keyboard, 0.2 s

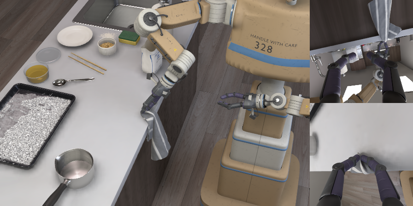R -72 1309 1270, -59 78 -23, 45 54 71, 0, tips 0 -10 148, 0 5 148. L 258 1312 1323, -91 26 32, -37 -17 -91, 26, tips 0 21 146, 0 -21 147. Camera 2239, -2 71 71, 100 2 0

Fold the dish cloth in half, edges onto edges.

R> r2 s2 q2 L> r2 s4 i2 z13 thumb 0 7 0 index 0 -7 0
